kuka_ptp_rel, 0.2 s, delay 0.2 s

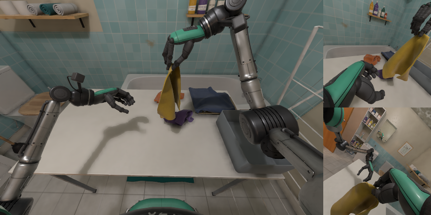R joints 65 14 -19 84 86 -102 -40, 496 -35 398, 0 31 -95, -4 95 31, 0, tips 19 41 124, 21 56 127, 2 50 124, -13 47 122, -28 49 109. L joints 15 33 0 115 76 -74 27, 456 141 240, -17 -75 -64, -98 22 1, 44, tips 15 -18 124, 21 -76 125, 4 -76 125, -13 -77 121, -28 -78 109. Torso joints 314. Base. Head 0 41. Camera 110 0 573, 71 0 -70, 0 -100 0

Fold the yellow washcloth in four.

; hold
